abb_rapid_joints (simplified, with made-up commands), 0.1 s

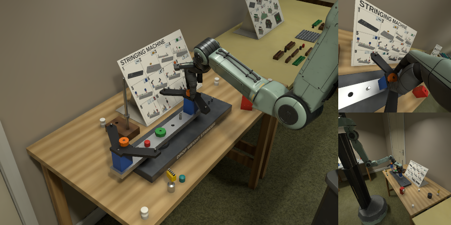R joints -22 7 97 -20 -72 34, 599 154 185, 0 0 -100, 98 -19 0, 15, tips 18 32 149, 21 78 151, 8 54 83, -13 51 74. Torso joints 819. Base. Camera -418 601 895, 76 -27 -59, -33 -94 1
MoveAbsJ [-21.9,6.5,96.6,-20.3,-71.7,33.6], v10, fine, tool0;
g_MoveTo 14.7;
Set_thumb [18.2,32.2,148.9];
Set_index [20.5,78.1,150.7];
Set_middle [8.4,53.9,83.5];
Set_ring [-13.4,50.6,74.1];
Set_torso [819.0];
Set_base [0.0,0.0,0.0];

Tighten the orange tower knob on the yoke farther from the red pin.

MoveAbsJ [-22.0,6.6,96.6,-20.3,-71.9,33.7], v10, fine, tool0;
g_MoveTo 20.3;
Set_thumb [19.2,28.2,148.8];
Set_index [21.5,82.1,150.7];
Set_middle [8.3,53.8,82.6];
Set_ring [-13.3,50.6,73.3];
Set_base [0.1,0.0,0.0];
